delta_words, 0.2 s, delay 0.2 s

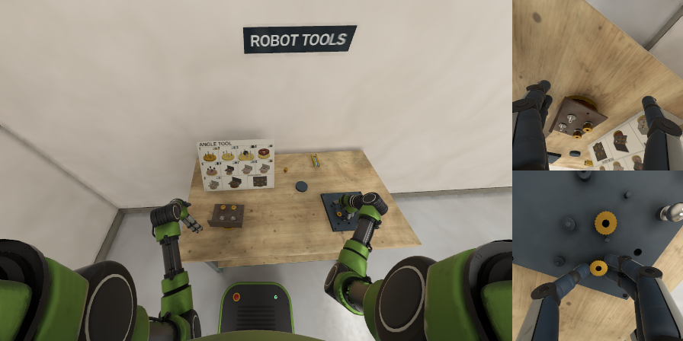R 440 851 382, 0 100 0, 52 0 -85, 20, tips 0 -19 146, 12 18 147, -12 17 147. L -306 789 339, 22 97 13, -50 0 86, 126, tips 0 75 145, 12 -74 147, -12 -74 147. Base. Head 0 52. Camera 887, 0 78 62, 100 0 0

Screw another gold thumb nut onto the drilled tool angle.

R down 1 close 18t500511496i500491497m500494497 L right 0 tipaway 0 B500500500 E500500
